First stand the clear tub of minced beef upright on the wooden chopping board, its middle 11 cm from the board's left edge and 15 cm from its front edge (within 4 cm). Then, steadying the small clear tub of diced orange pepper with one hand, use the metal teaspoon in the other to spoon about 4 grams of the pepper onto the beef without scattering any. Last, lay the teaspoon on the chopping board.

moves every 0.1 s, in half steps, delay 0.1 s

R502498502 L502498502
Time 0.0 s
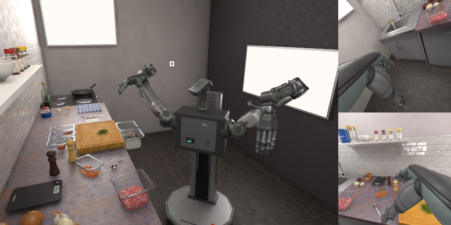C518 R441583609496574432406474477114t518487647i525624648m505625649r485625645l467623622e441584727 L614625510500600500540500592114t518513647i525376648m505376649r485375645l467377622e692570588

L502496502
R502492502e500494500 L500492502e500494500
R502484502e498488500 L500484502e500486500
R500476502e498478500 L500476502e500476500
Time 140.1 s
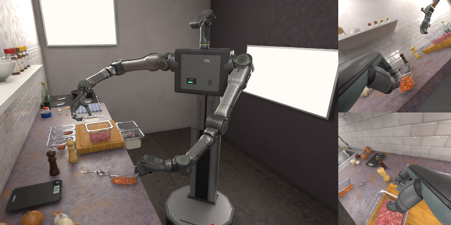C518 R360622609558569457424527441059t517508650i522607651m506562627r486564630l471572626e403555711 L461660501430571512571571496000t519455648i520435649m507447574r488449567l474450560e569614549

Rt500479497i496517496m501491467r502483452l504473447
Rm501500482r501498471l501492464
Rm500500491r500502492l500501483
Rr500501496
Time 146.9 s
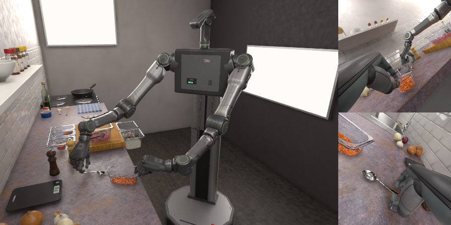C518 R385673525500600500488500401010t521536628i521576630m507552589r488548579l475546571e428613625 L461660501430571512571571496000t519455647i520435649m507447574r488449567l474450560e569614549

R511496492
Lt502492498
R504496501500500500500
hold
hold
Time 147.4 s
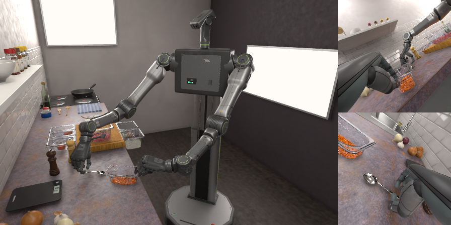C518 R385673525500600500488500401010t521536628i521576630m507552589r488548579l475546571e429613624 L461660501430571512571571496000t519455648i520435649m507447574r488449567l474450560e569614549

R504498503
R504504503
R505508505
R505510505
R503510505500502500500
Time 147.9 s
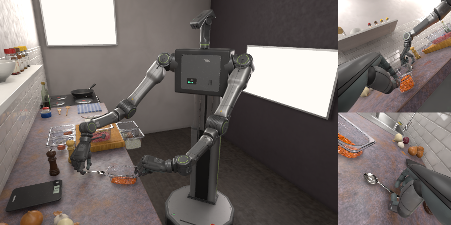C518 R386675525500600500488500401010t521536628i521576630m507552589r488548579l475546571e429614624 L461660501430571512571571496000t519455648i520435649m507447574r488449567l474450560e569614549

R504508503
R504508501
R504506501
R504506501
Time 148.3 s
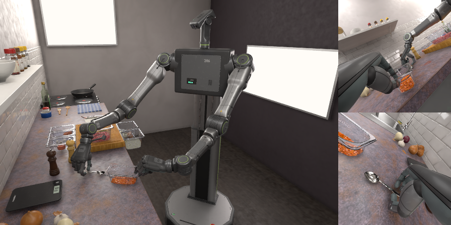C518 R386677525500600500487500401010t521536628i521576630m507552589r488548579l475546571e430614623 L461660501430571512571571496000t519455648i520435649m507447574r488449567l474450560e569614549

R504504501
R504506501
R504506503
R504496503i500501501
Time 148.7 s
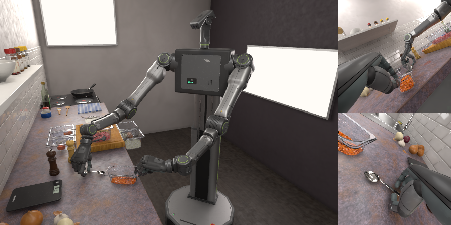C518 R386677525500600500487500401010t521536628i521575629m507552589r488548579l475546571e430614623 L461660501430571512571571496000t519455648i520435649m507447574r488449567l474450560e569614549

R504496503
hold
hold
hold
Ri499501501
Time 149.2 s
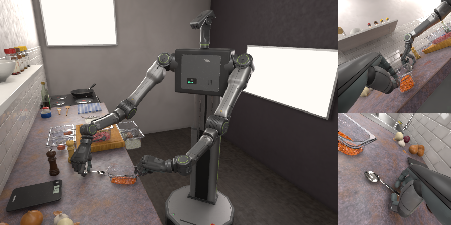C518 R386677525500600500487500401010t520536628i521575630m507552589r488548579l475546571e430614623 L461660501430571512571571496000t519455648i520435649m507447574r488449567l474450560e569614549

Ri499500501
Rt500504500i500496500
Ri500495500
R504500503t500504500i501495500
Ri500495500
Ri500495500
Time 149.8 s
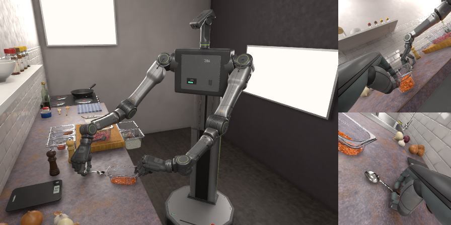C518 R386677525500600500487500401003t521540628i522570629m507552589r488548579l475546571e430614623 L461660501430571512571571496000t519455648i520435649m507447574r488449567l474450560e569614549

Rt500502500i500496501
Rt500503500i500496501
Rt500504500i500496501
Rt500504500i501495500
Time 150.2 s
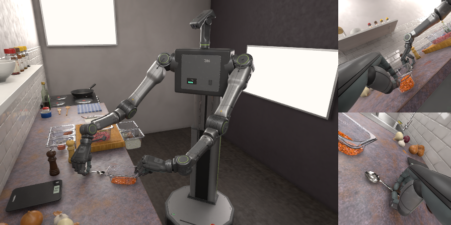C518 R386677525500600500487500401000t521543628i522565630m507552589r488548579l475546571e430614623 L461660501430571512571571496000t519455648i520435649m507447574r488449567l474450560e569614549

Rt500500499i500499500
R502500502t500502498i500498498m500500498r500500498l500501498
Rt501503498i501497498m500500496r500500496l501500497
Rt501504498l501500497
